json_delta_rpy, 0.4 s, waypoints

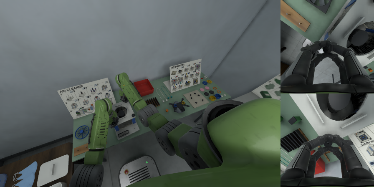R 605 -85 174, 0 0 -100, 41 91 0, 0, tips 19 -2 145, 18 5 147, -18 6 145, -18 -1 145. L 434 64 176, 0 0 -100, 64 -77 0, 0, tips 19 1 145, 18 -5 146, -18 -3 145, -18 5 147. Base. Head -21 52. Camera 105 -27 888, 58 -22 -79, -35 -94 0

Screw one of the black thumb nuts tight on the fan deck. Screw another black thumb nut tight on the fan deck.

{"right": {"position": {"x": 0.3, "y": 0.6, "z": 0.2}, "rotation": {"roll": 0.1, "pitch": -0.2, "yaw": -46.5}, "grip": 0.01, "thumb": {"thumb_x": 0.0, "thumb_y": 24.1, "thumb_z": -15.0}, "index": {"index_x": 0.0, "index_y": -37.0, "index_z": -26.5}, "middle": {"middle_x": 0.0, "middle_y": -33.5, "middle_z": -23.3}, "ring": {"ring_x": 0.0, "ring_y": 32.2, "ring_z": -24.1}}, "left": {"position": {"x": -0.3, "y": 0.2, "z": -0.9}, "rotation": {"roll": 0.4, "pitch": 0.1, "yaw": -46.5}, "thumb": {"thumb_x": -0.3, "thumb_y": -21.0, "thumb_z": -13.5}, "index": {"index_x": 0.0, "index_y": 32.6, "index_z": -22.1}, "middle": {"middle_x": 0.0, "middle_y": 31.2, "middle_z": -21.2}, "ring": {"ring_x": 0.0, "ring_y": -34.9, "ring_z": -24.1}}, "base": {"forward": -0.4, "left": 0.1, "turn_left": 0.0}, "head": {"pan": 0.1, "tilt": 0.0}}
